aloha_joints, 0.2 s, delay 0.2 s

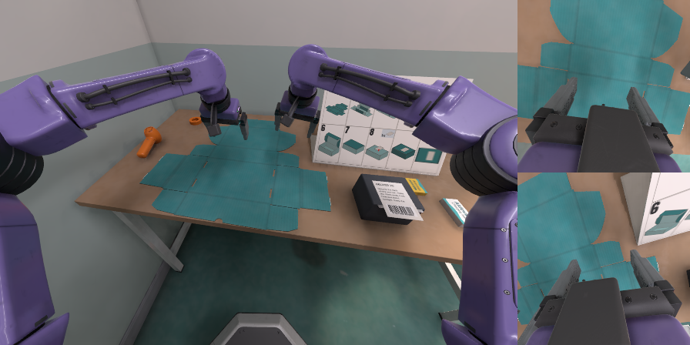R joints 129 19 65 70 -41 -95 91, 632 -104 136, 38 -3 -93, -27 -96 -8, 94. L joints 132 25 65 80 -42 -87 65, 607 99 136, 40 -7 -92, -17 -99 0, 94. Torso joints 505. Base. Head 1 44. Camera 132 1 425, 72 1 -70, 1 -100 0
[2.307, 0.436, 1.126, 1.404, -0.726, -1.525, 1.136, 1.00, 2.248, 0.325, 1.137, 1.219, -0.713, -1.657, 1.584, 1.00, 0.505, 0.000, 0.000, 0.000, 0.015, 0.773]

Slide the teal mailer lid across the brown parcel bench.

[2.251, 0.396, 1.121, 1.317, -0.744, -1.502, 1.085, 0.57, 2.230, 0.314, 1.134, 1.196, -0.722, -1.647, 1.569, 0.57, 0.505, 0.000, 0.000, 0.000, 0.012, 0.780]
